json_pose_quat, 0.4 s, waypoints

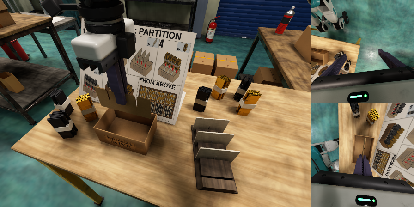R 421 66 168, 0 0 -100, 93 -37 0, 2. L 376 461 256, 0 0 -100, 0 100 0, 128. Base. Head -3 45. Camera 151 -4 415, 71 -4 -71, -5 -100 0
{"right": {"position": [0.421, 0.066, 0.168], "rotation": [0.001, 0.827, 0.563, 0.000], "gripper": 0.002}, "left": {"position": [0.376, 0.461, 0.256], "rotation": [0.000, 0.000, 1.000, 0.000], "gripper": 0.128}, "base": [0.000, 0.000, 0.000], "head": [-0.053, 0.786]}

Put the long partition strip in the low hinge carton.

{"right": {"position": [0.422, 0.068, 0.136], "gripper": 0.000}, "head": [-0.050, 0.786]}
